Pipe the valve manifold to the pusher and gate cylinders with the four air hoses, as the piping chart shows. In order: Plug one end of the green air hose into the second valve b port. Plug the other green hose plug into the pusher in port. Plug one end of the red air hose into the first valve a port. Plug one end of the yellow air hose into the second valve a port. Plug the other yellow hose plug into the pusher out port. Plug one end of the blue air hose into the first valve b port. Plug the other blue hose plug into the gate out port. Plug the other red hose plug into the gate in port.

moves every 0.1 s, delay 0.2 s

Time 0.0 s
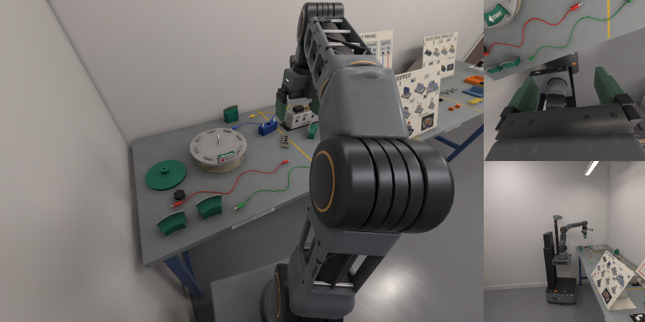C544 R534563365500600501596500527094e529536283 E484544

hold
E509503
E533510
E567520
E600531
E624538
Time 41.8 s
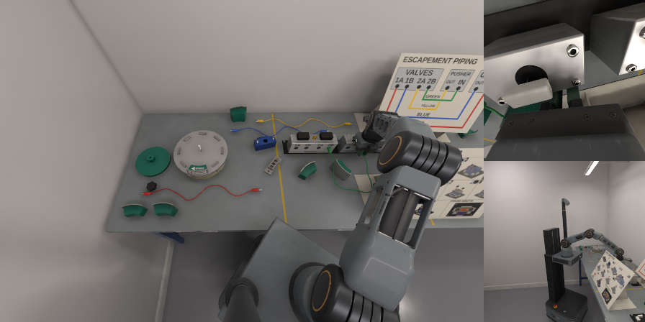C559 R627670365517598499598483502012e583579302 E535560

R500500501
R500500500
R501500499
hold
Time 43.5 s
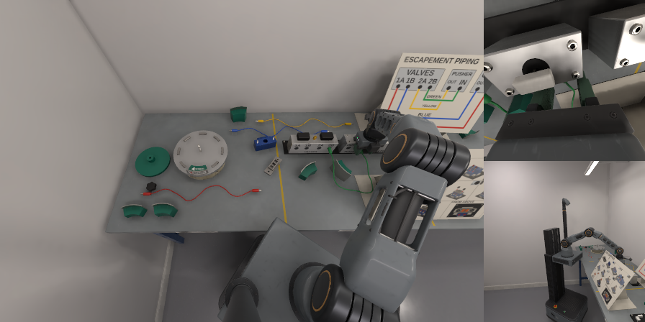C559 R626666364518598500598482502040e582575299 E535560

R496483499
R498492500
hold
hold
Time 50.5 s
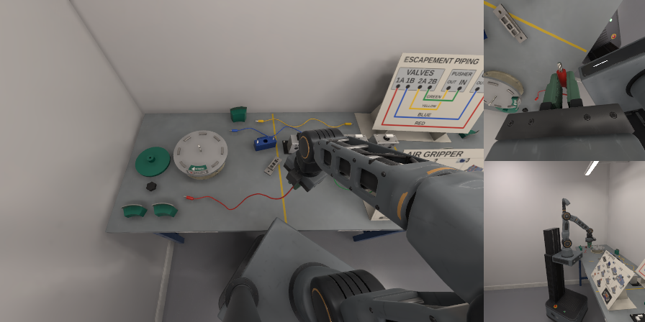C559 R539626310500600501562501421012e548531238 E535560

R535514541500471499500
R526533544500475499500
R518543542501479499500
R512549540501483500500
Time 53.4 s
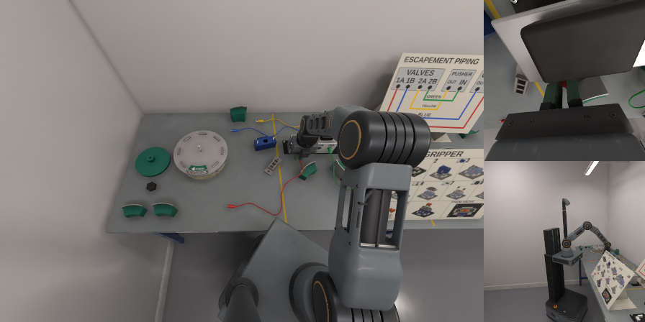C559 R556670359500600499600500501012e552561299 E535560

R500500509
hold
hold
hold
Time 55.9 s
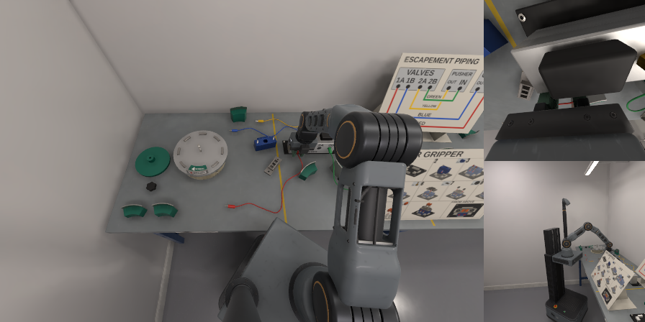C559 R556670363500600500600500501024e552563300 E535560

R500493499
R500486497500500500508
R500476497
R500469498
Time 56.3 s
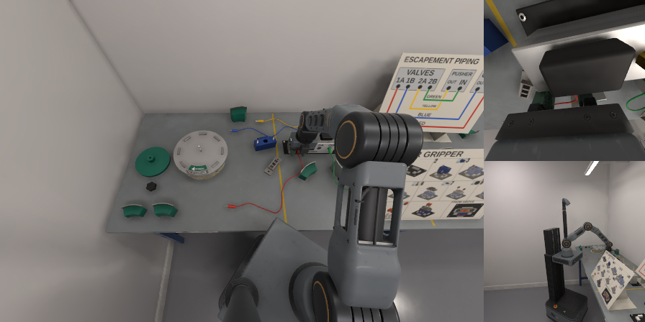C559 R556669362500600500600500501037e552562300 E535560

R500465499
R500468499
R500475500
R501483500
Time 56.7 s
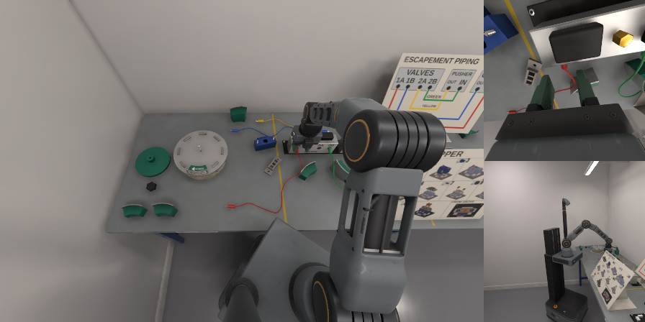C559 R556657362500600500600500501040e552556294 E535560

R501492500
R500498500
hold
R500500500
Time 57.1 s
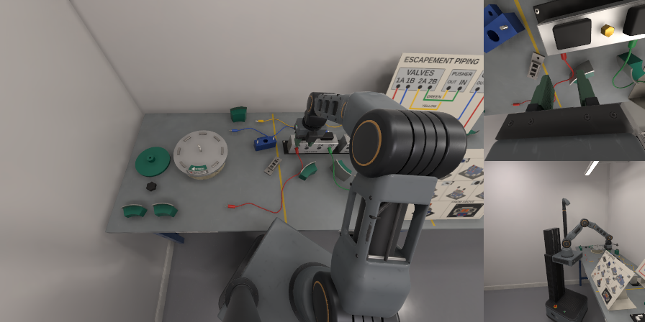C559 R556649361500600500600500501040e552552291 E535560

B501500500
B509500501
B524500504
B539500506
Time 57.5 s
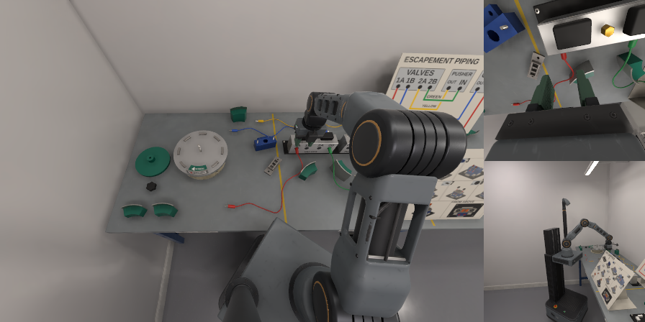C559 R556649361500600500600500501040e552552291 E535560

B549500508
B552500508
B549500509
B540500507
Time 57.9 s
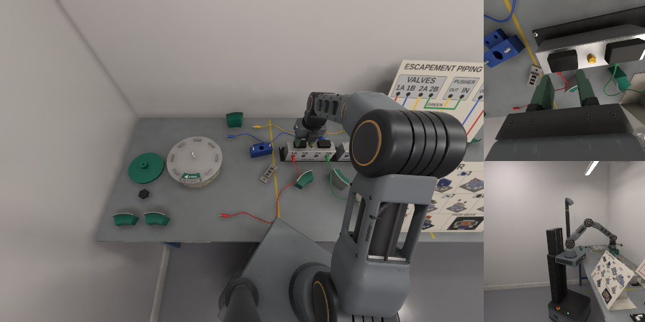C559 R556649361500600500600500501040e552552291 E535560

B525500505
hold
hold
hold
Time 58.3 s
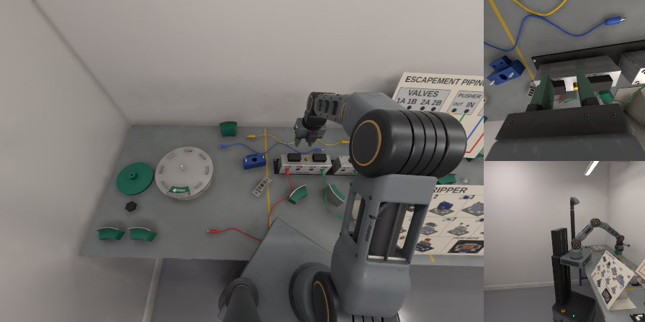C559 R556649361500600499600500501040e551552290 E535560

hold
hold
hold
hold
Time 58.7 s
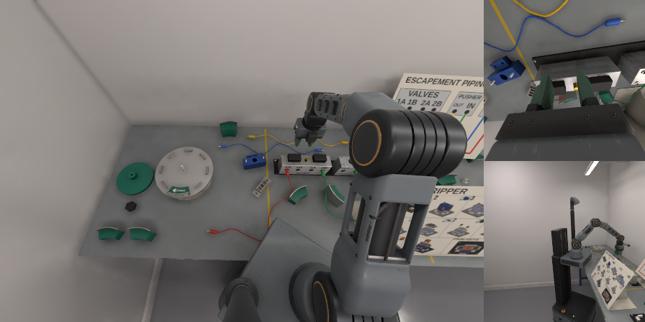C559 R556649361500600500600500501040e551552291 E535560

hold
R493503505
R485507510500498500500
R478510514500488500500
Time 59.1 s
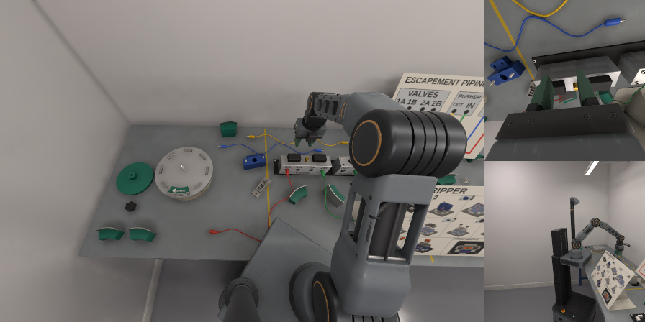C559 R556649362500600500600500501040e552552291 E535560

R475511516500477500500
R469515520500469500500
R462518525500465500500
R459519526500463501500
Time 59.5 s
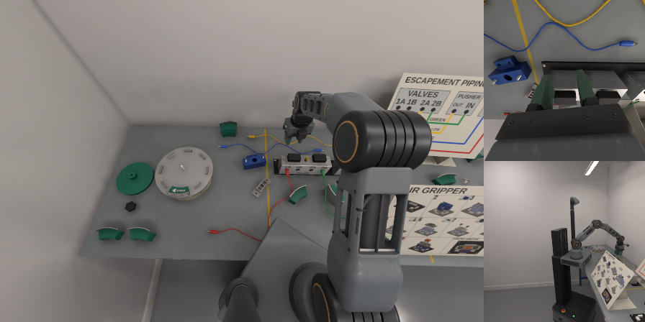C559 R546653368500600499597500524040e548557296 E535560

R461518525501463501500
R465517523501463501500
R468515521501462500500
R473513518501462500500
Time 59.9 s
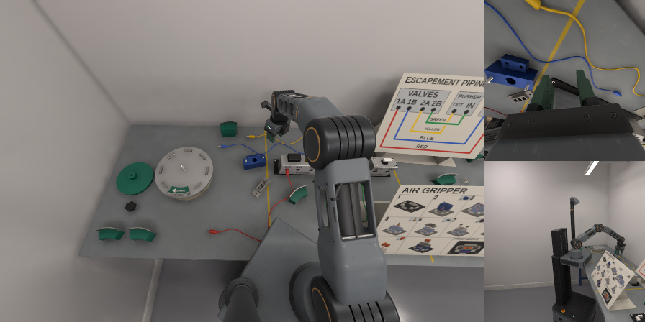C559 R530661379500600500570500571040e540569304 E535560

R477512516500464501500
R478512515500469501500
R478512514501475500500
R481510512501485500500
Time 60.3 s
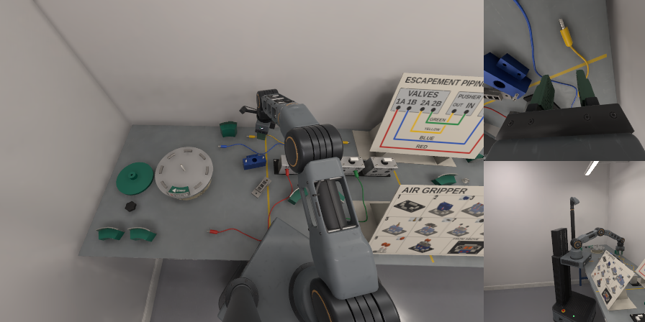C559 R518667386500600499523501597040e534582309 E535560

R486507509
R492505506
R496502503
hold
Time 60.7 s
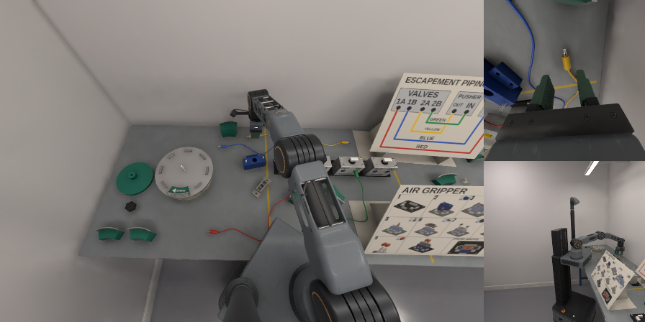C559 R511671391500600500505500600040e530594312 E535560

hold
R500500500
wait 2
R501508500500500500494
R502515499500501500488
R502518499
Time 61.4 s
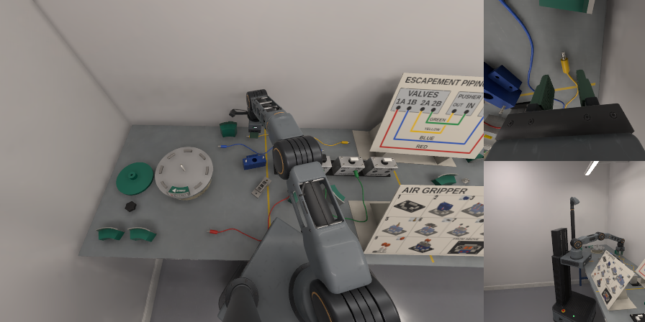C559 R510671391500600500505500600040e529596312 E535560

R501516500
R500511500
R500508500
R500505500
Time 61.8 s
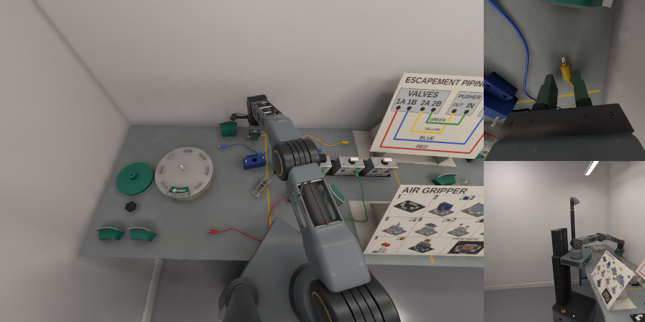C559 R511678391500600500506500600028e530601313 E535560

R500504500
R500503500
R500503500
R500502500
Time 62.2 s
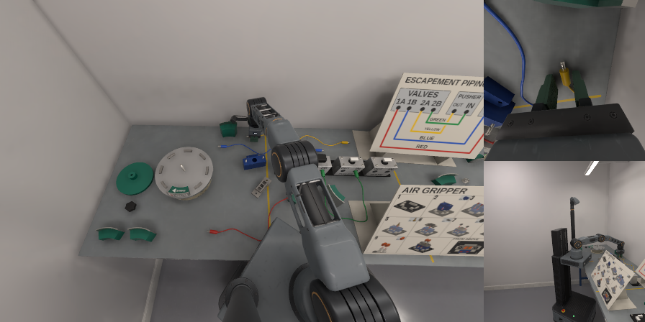C559 R511680391500600500506500600028e529603313 E535560

hold
hold
R500500500499500500494
R500499500499500500472
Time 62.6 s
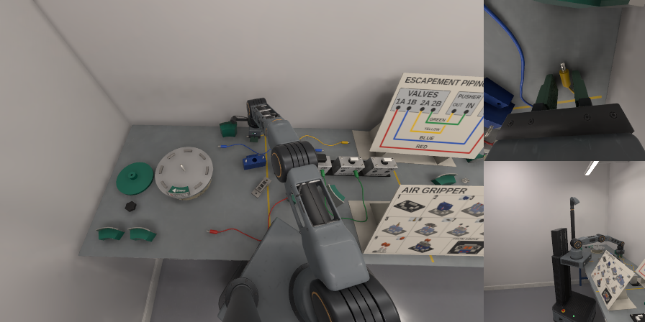C559 R511681391500600500506500600028e529603313 E535560

hold
hold
hold
hold
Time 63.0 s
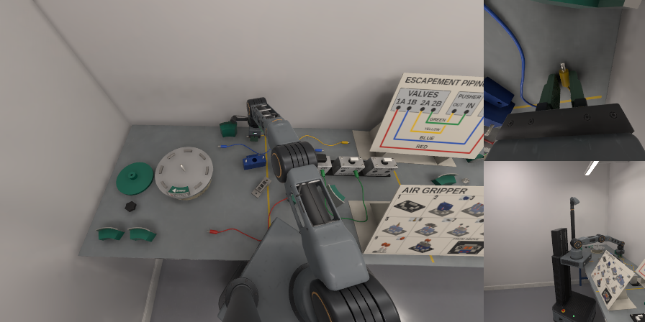C559 R511681391500600500506500600015e530604313 E535560

hold
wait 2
R500490500504500501500
R499478500507501502500
R498463499507507502500
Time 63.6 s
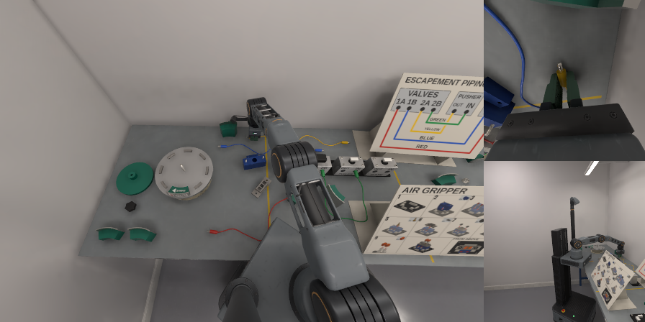C559 R511681391500600500506500600012e530604313 E535560

R497453497506513502500
R495443497505517503500
R495437495505518504500
R496435492500520503500
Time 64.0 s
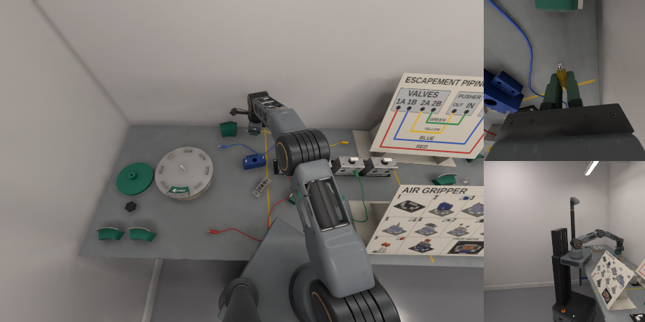C559 R510667391498599510516491598012e530585309 E535560

R500437487494522501500
R512446477490526500500
R525458465488529499500
R537476456491528499500
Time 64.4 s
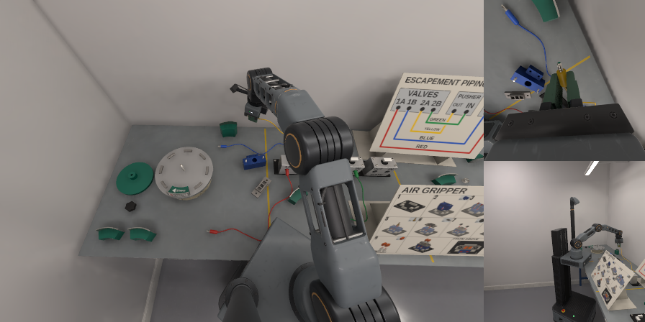C559 R508640387497599511545491589012e531569302 E535560

R543494453496525500500
R546507452498522500500
R546514453499520500500
R546519455499520499500
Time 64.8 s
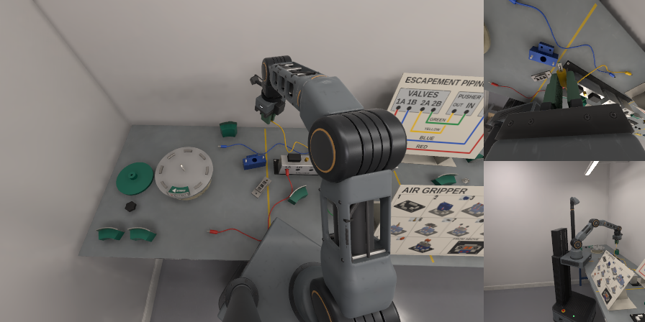C559 R522628370499600501576500565012e538553290 E535560

R545523456499520499500
R543528458499521500500
R542533460499523500500
R539538463499521499500
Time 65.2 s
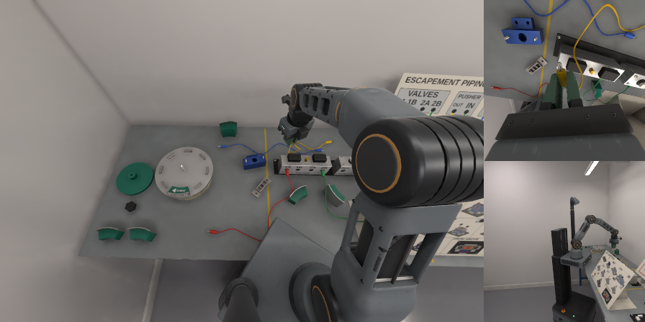C559 R542636351500600501592500540012e546542278 E535560

R536540466500518499500
R532539471500515500500
R527535476500512500500
R518526483
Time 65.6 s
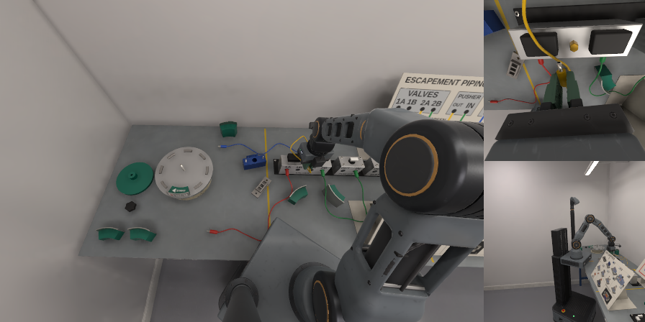C559 R558652335500600501600500510012e552541276 E535560

R511517489500502499500
R506509494
R502504498
R501501500
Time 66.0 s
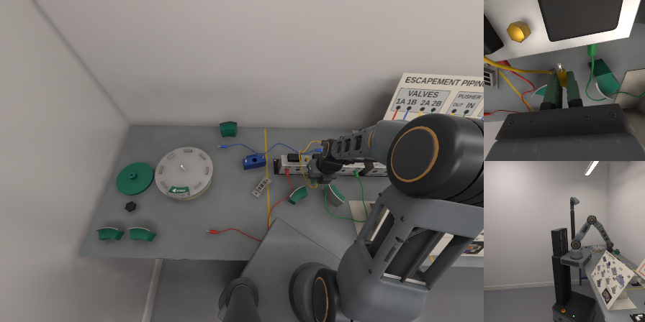C559 R567663328500600501600500499012e557544280 E535560

R500500500
hold
hold
R500500500
hold
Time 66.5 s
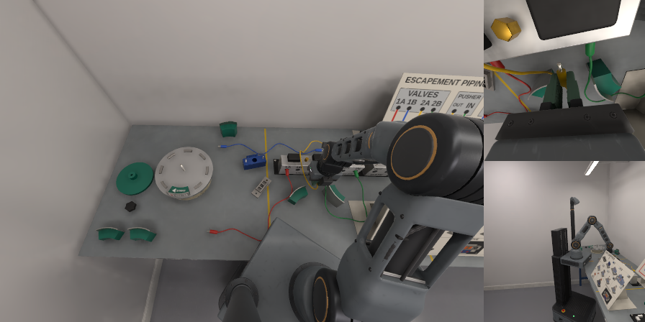C559 R568664327500600501600500499012e557544280 E535560

hold
R500508503
R499514505499500500500
R499514507
R500509508
R500504507
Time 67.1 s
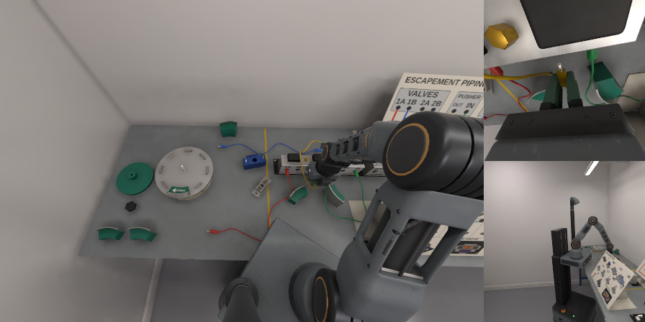C559 R568668328500600500600500498012e558547283 E535560

R500501507
R500500506
R500500506
R500500507
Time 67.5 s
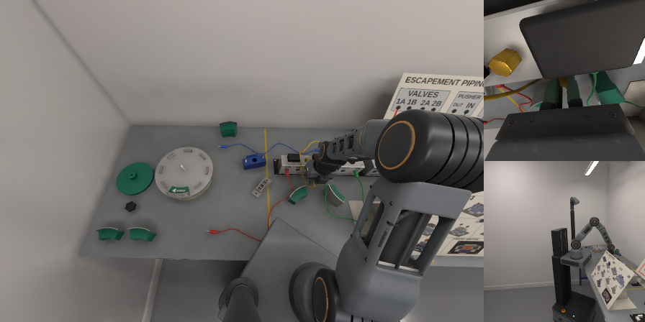C559 R567670331500600500600500498012e558549286 E535560

R500500508
hold
hold
hold
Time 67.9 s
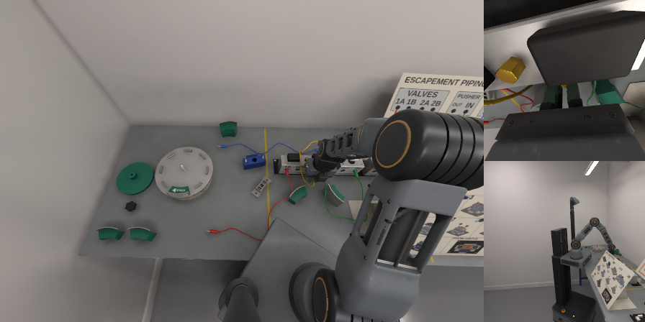C559 R567670333500600499600500498012e558550288 E535560

hold
R500501507
R500500510
R500501512
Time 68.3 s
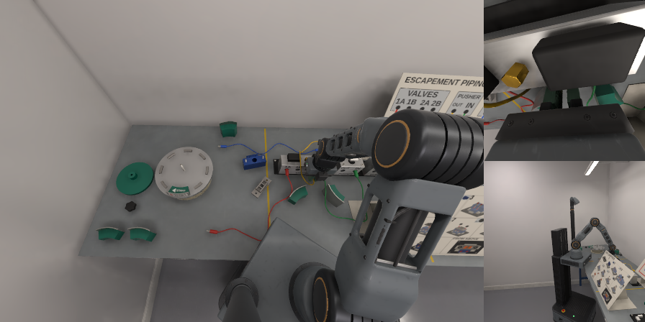C559 R567670334500600500600500498012e558550288 E535560

R500501514
hold
hold
R500500505
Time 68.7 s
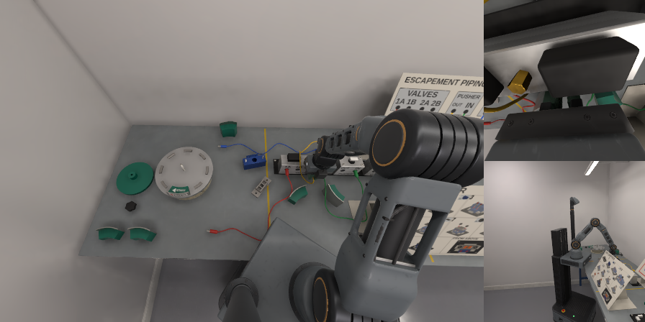C559 R568670336500600498600500498012e558551289 E535560

R500500502
R500500500
R500500498
hold
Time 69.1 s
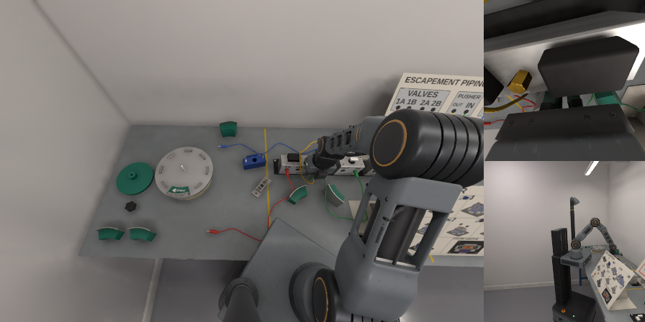C559 R568670335500600499600500498012e558551288 E535560

hold
R500500500
R500500502500500501513
hold
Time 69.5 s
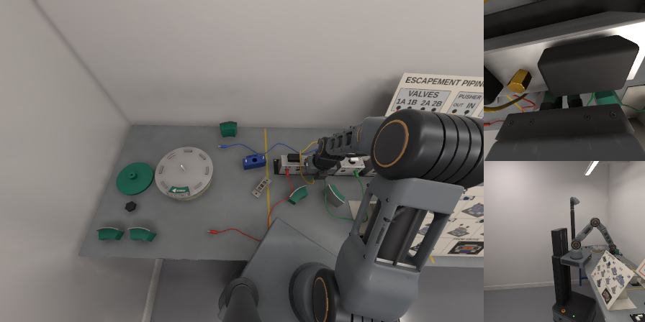C559 R568670335500600500600500498012e558550288 E535560

R500500502500500500500
hold
hold
hold
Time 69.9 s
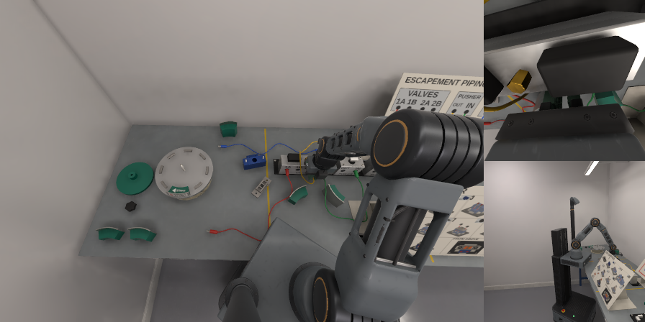C559 R568670336500600500600500498017e558551288 E535560

R500499500500500500513
R500493499
R500485497500500500507
R500477496
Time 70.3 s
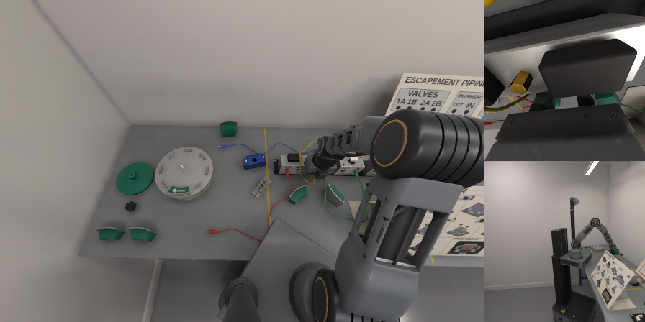C559 R568670336500600500600500498037e558551288 E535560

R500473497
R500476499
R500483500
R500491500
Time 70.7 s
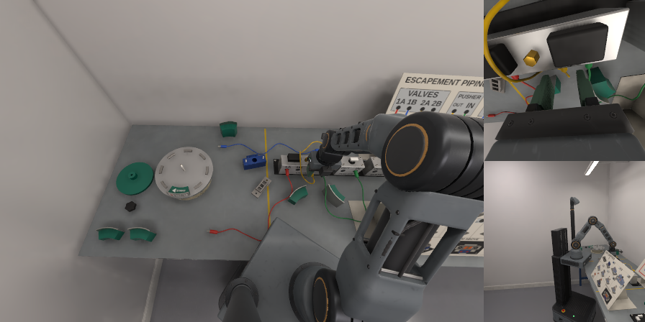C559 R568660335500600500600500498040e557546282 E535560

hold
hold
hold
R503492504500501500500
R506484509500504500500
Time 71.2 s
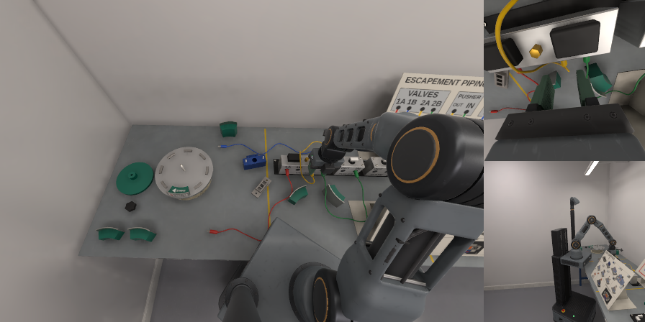C559 R568656335500600500600500498040e556544279 E535560

R510479516500512500500
R514479523500521500500
R521482533500529500500
R526486541500534500500
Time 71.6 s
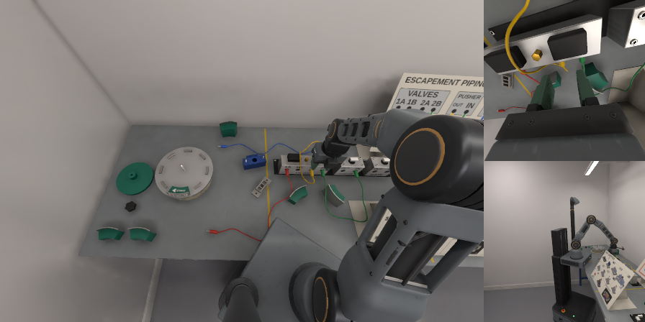C559 R570651338500600500600500490040e557543278 E535560

R529494547500536499500
R530503547500536499500
R528515545500537499500
R526524541501537500500
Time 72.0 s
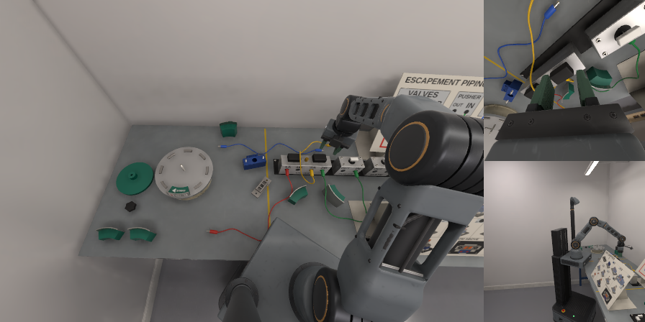C559 R580645355500600500584500446040e561549286 E535560

R522533535501537500500
R519539529501535499500
R515539524501528499500
R512535519501520499500
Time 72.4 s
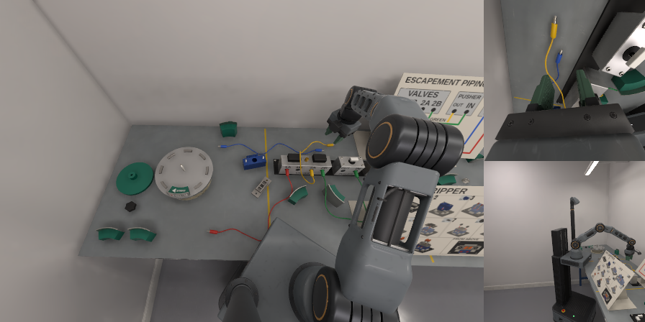C559 R591654372499600500543500410040e568567300 E535560

R508526513501511500500
R505518509
R503510506
R502505503
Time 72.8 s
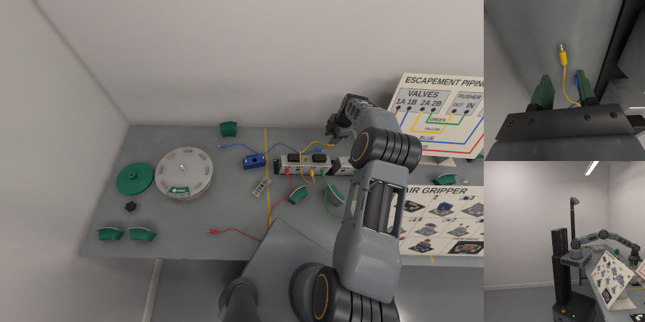C559 R596668381500600500513500401040e572583307 E535560

R501502501500500499500
hold
R499500500500500500500
hold
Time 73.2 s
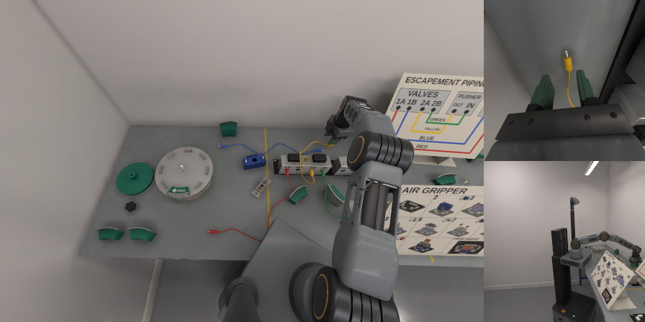C559 R597671382500600500512500401040e572587309 E535560

hold
hold
R501508496500500500494
R501515492500501500488
R501519493
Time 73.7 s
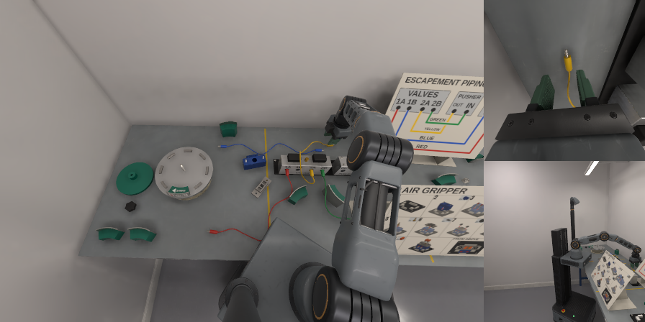C559 R597671382500600500512500401040e572587309 E535560

R501517497
R500513499
R500508500
R500504500
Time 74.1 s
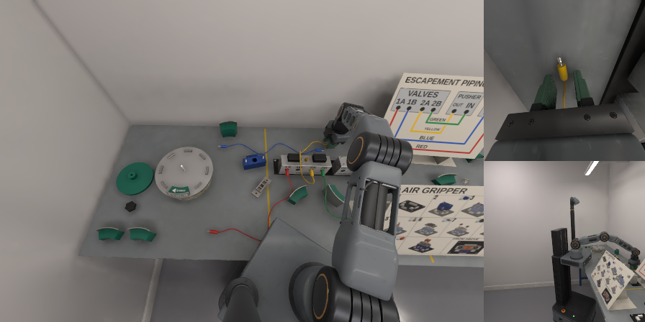C559 R598678380500600500511500401028e573589309 E535560

R500504500
R500504500
R500504500
hold
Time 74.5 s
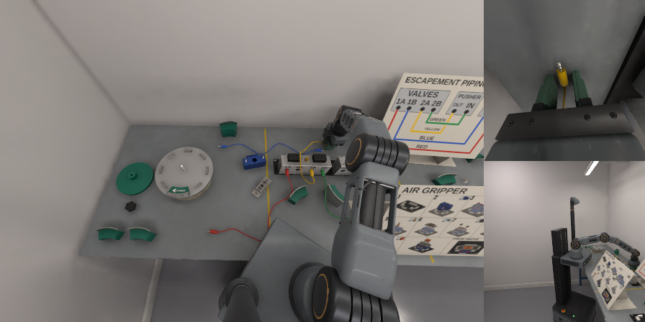C559 R598680380500600500511500401028e573591309 E535560

hold
R500501500499500500494
R500500500499500500472
R500499500
hold
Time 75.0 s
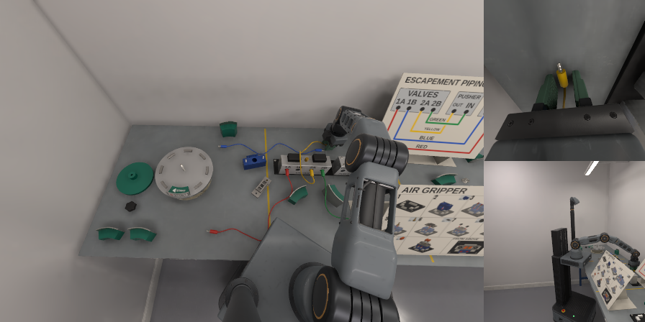C559 R598681380500600500511500401028e573591310 E535560

hold
hold
hold
hold
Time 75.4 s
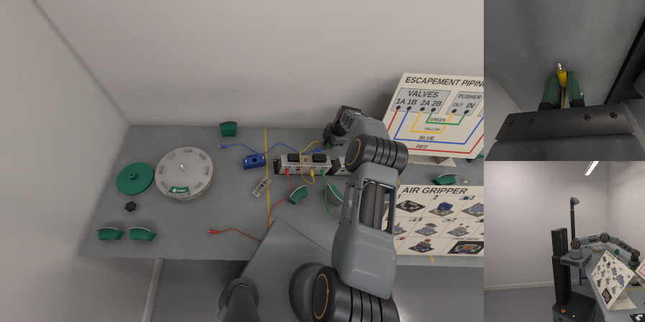C559 R598681380500600500511500401012e573591309 E535560

hold
R500490499
R499478497500498500500
R499465495500493500500
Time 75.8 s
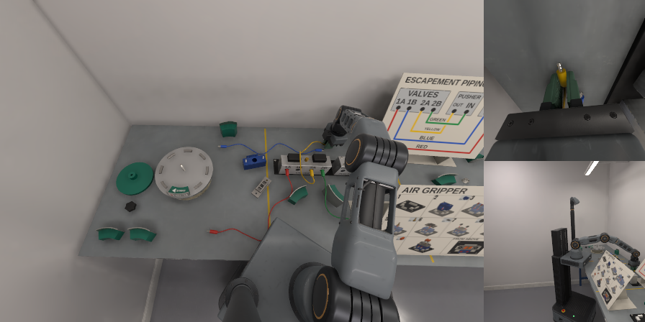C559 R598680380500600499511499401011e573591309 E535560

R498455493500488500500
R497445491500486501500
R496439489500486501500
R497436488500487500500
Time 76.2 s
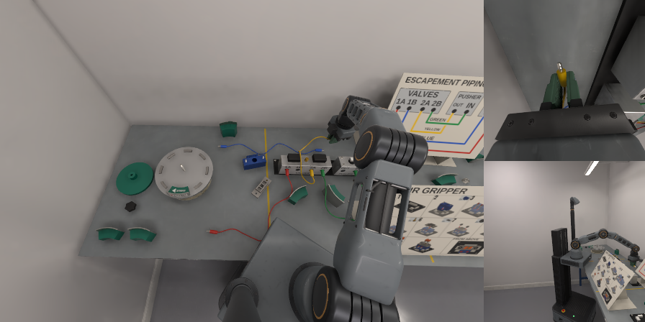C559 R597664378500600500524500403011e572580306 E535560

R497435487499487500500
R496436486499487500500
R496437485499487500500
R494438480500486500500
